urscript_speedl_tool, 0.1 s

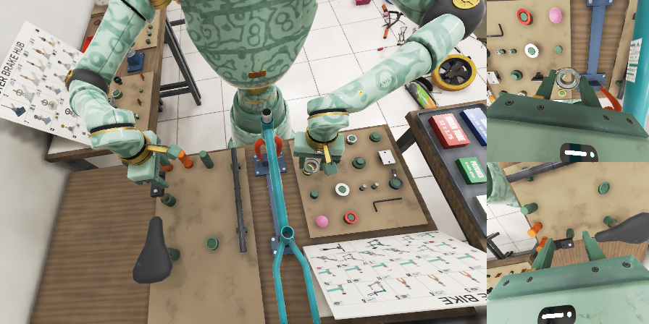R -276 513 226, 0 100 0, 10 0 -99, 54. L 119 589 262, -1 100 -8, -99 0 16, 45. Base. Camera 787, -11 90 43, 99 13 0

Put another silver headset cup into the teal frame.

speedl(in_tool([0.000, 0.000, 0.000, 0.00, 0.00, 0.00]), a=5) # right
rq_move(130) # right
speedl(in_tool([-0.024, 0.068, -0.205, -0.08, 0.11, 0.00]), a=5) # left
rq_move(175) # left
set_base([0.000, 0.000, 0.00])
